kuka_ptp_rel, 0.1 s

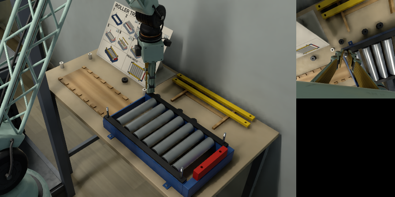R joints -9 33 111 0 36 40, 723 115 105, 0 0 -100, -50 -86 0, 19. Torso joints 55. Camera -42 -694 990, 52 55 -65, 73 -68 0

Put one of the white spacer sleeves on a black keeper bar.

PTP_REL {A1 -0.03, A2 0.13, A3 -0.05, A4 0.00, A5 -0.06, A6 0.03}
GRIP(11.1)
